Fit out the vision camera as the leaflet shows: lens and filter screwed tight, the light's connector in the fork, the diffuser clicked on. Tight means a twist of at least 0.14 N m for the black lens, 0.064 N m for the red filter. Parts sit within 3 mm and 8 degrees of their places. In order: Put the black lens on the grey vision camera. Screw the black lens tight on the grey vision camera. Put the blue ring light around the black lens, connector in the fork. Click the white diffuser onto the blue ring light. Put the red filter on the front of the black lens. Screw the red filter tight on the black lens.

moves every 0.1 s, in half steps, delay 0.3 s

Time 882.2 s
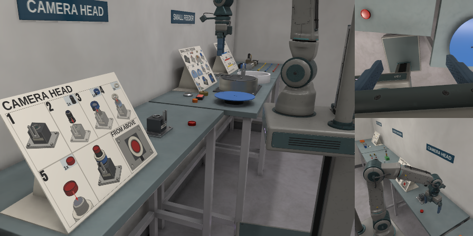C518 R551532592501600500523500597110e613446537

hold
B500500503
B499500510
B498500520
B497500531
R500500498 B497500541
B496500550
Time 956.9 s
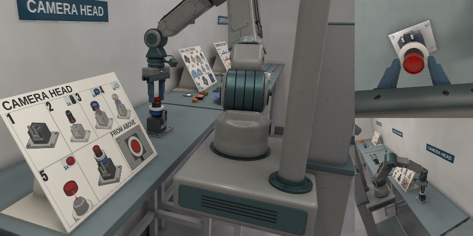C518 R482571528500600500440500420047e549466497

R500500500500504500465
R500500500500514500500
R500500500500554500500
R500500500500596500500
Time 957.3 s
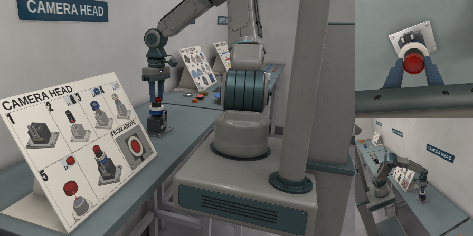C518 R482571528500600500439500421035e549466497

R500500500500616500500
R500500500500620500500
R500500500500622500500
R500500500498622501500
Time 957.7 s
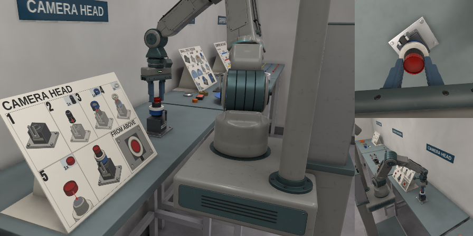C518 R482571528500600500414500449034e546463494

R500500500498622501500
R500500500497622499500e476492481
R500500500499622498500
R500500500500622500500
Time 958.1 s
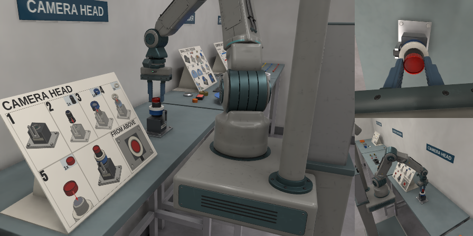C518 R482571528500600500406500534034e538459487

R500500500499622498500
R500500500497622499500
R502500499498620501500
R502500499498620501500
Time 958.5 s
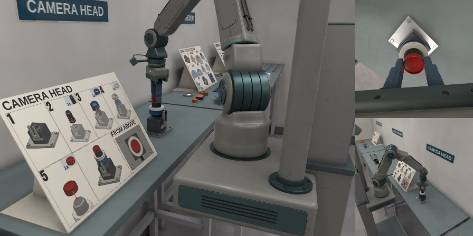C518 R482571528500600500468500595034e533457482

R502500499498622501500e483498489
R502500499498622501500
R499500498498622501500
R499500498498622501500
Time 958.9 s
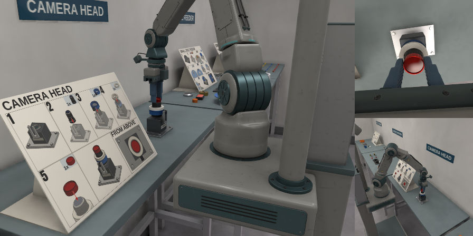C518 R482571528500600501553500585034e527456478

R499500498498622501500
R499500498498622501500
R499500498498622501500
R500500500498622501500e488500492
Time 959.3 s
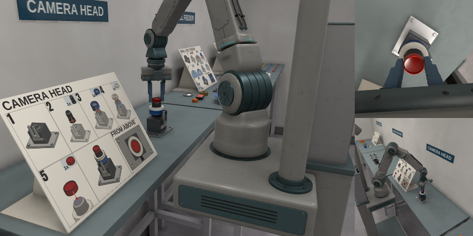C518 R482571528500600501599499512034e523456475

R500500500501622502500
R500500500501622502500
R500500500500622500500
R500500500500622500500
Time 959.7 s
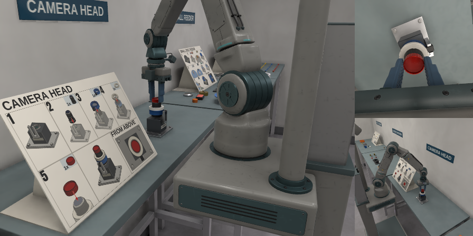C518 R482571528501600500571499430034e519456473

R500500500500622500500
R500500500500614500500
R500500500500572500500
hold
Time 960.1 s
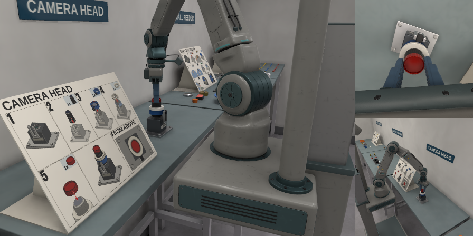C518 R482571528500600500490500401034e515456470

R500500500500504500500
hold
hold
R500500500500498500514
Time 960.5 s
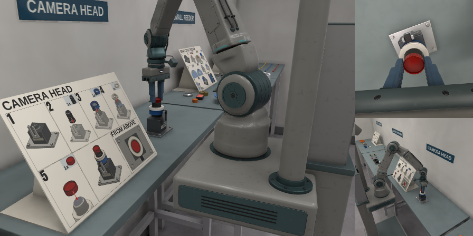C518 R482571528500600500440500420034e512457468

R500500500500496500513
R500500500500496500500
R500500500501488502500
R500500500500448500500
R500500500500404500500e523496515
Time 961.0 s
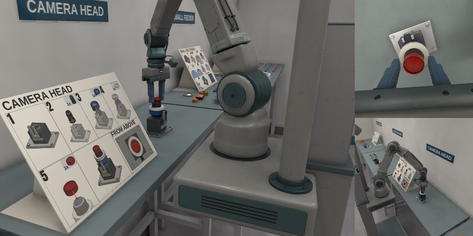C518 R482571528501600500441500420047e512457468

R500500500500382500500
R502500499500378500500
R499500498500378500500
R500500500500378500500
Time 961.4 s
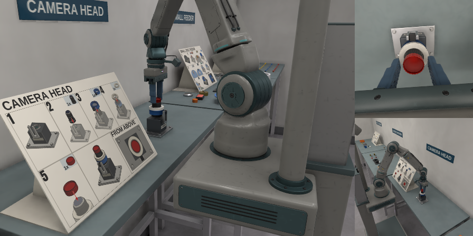C518 R482571528500600500474500404047e514456469

R501500502500378500500
R500500500500378500500
R500500500500378500500
R500500500500378500500
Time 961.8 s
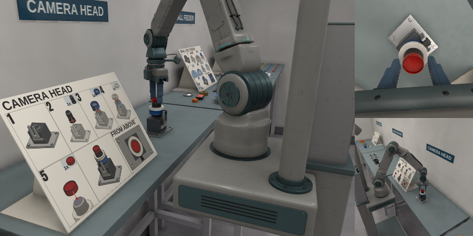C518 R482571528500600500558500419047e518456472

R500500500500378500500e526502518
R500500500500378500500
R500500500500378500500
R500500500500378500500
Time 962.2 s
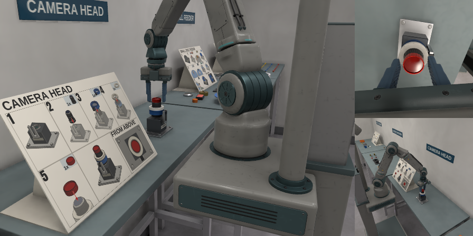C518 R482571528500600500600500495047e522456475

R500500500500378500500
R500500500500380500500
R500500500500380500500
R500500500500378500500
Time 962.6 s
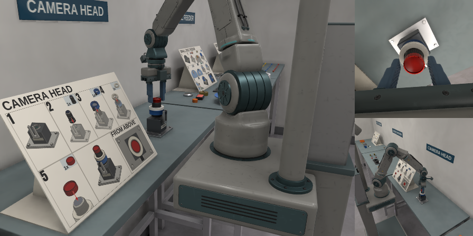C518 R482571528500600500566500575047e527456478

R500500500500378500500
R500498500501378502500e532508522
R500498500501378502500
R502500499500378500500
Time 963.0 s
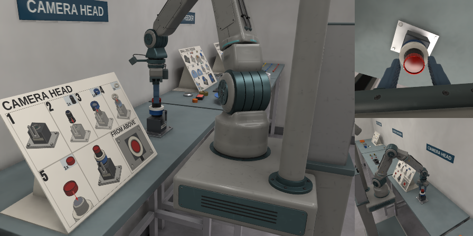C518 R482571528500600500484500599047e531457482

R500502500500378500500
R500500500501378502500
R500500500501378502500
R500500500500378500500
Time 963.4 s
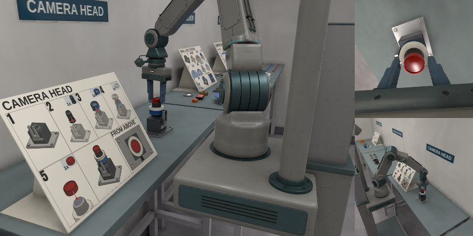C518 R482571528500600500413500549047e537459486

R500500500500378500500e538524535
R500500500501388502500
R500500500501428502500
R500500500
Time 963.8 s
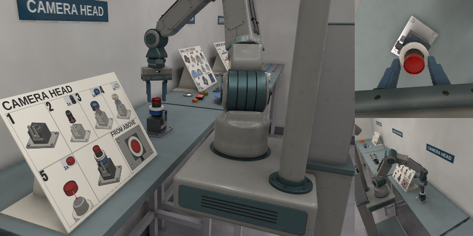C518 R482571528500600500407500463047e544463492

hold
hold
R500500500500502500460
R500500500500502500460
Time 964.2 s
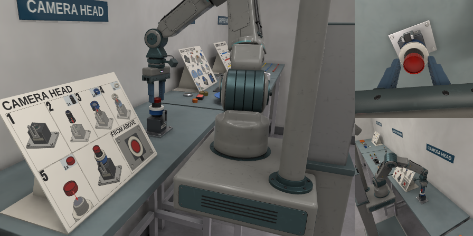C518 R482571528500600500440500420047e549466497

R500500500500504500465
R500500500500514500500
R500500500500554500500
R500500500500596500500
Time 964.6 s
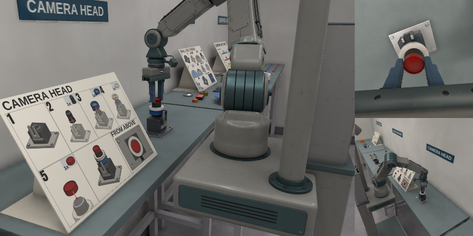C518 R482571528500600500439500421035e549466496

R500500500499616498500
R500500500499620498500
R500500500500620500500
R500500500500620500500
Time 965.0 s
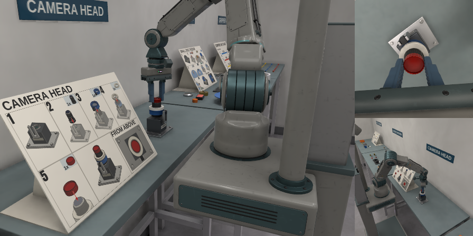C518 R482571528500600500414500448034e546463493

R500500500497622499500e474490482
R500502500497622499500
R500502500499620498500
R500502500499620498500
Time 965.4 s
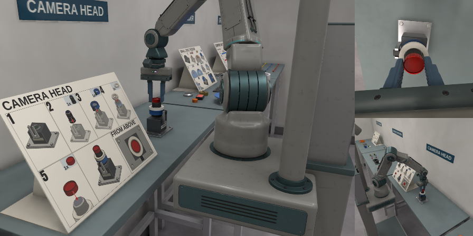C518 R482571528500600500406500533034e538459487

R502502499498622501500
R502502499498622501500
R502502499497620499500
R502502499497620499500e481498490
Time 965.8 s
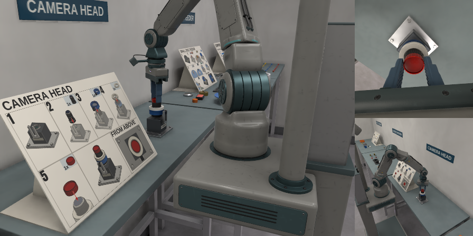C518 R482571528500600500466500594034e532457482

R502502499497622499500
R502502499497622499500
R501502497498620501500
R501500497498620501500
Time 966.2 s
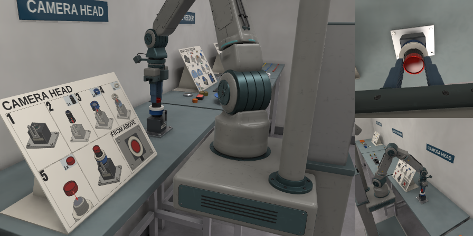C518 R482571528500600501552499586034e528456479

R499500498498622501500
R499500498498622501500
R499500498498620501500e486502492
R499502498498620501500
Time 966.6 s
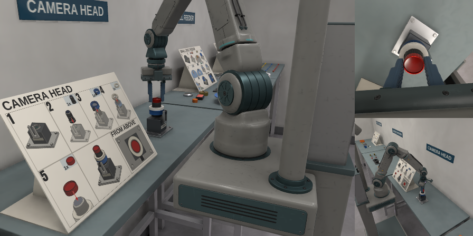C518 R482571529500600501599500514034e523456475

R499502498498622501500
R499500498500622500500
R500500500500622500500
R500500500500618500500
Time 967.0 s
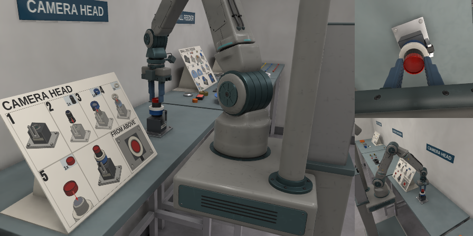C518 R482571528500600500573500432034e519456473

R500500500500604500500
R500500500500586500500
R500500500500562500500
R500500500500542500500
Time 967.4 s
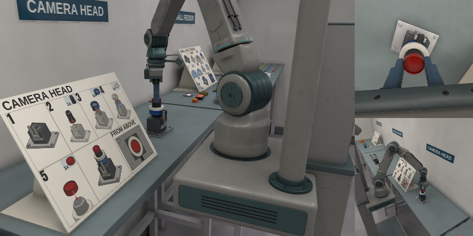C518 R482571528501600500494500400034e515456470

R500500500500526500500
R500500500500514500500
R500500500500508500500
R500500500500506500500
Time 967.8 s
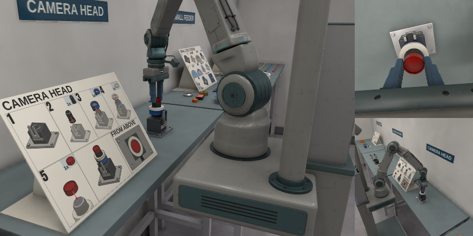C518 R482571528500600500448500415034e512457468

hold
hold
R500500500500500500516
hold
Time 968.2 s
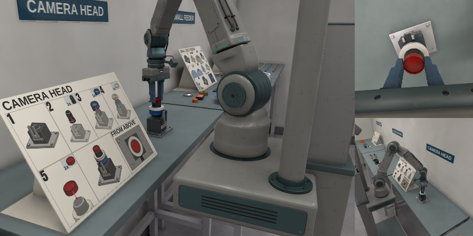C518 R482571528500600500441500419034e512457468

hold
hold
R500498500
R500484500
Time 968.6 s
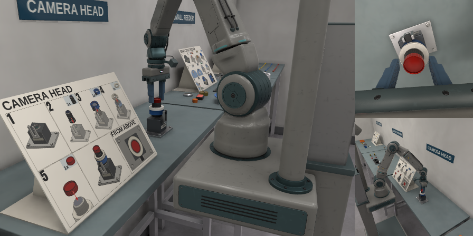C518 R482571528500600500441500419050e512457468

R500468500500500500516
R500446500e528484483
R500434500
R500434500
R499446498
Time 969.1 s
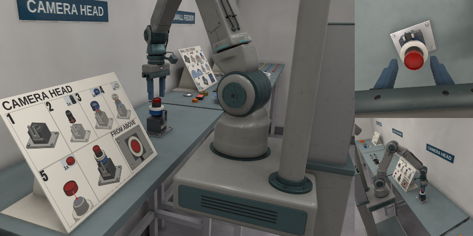C518 R482567528500600500441500419067e513456466

R500462500
R501476502
R500488500
hold
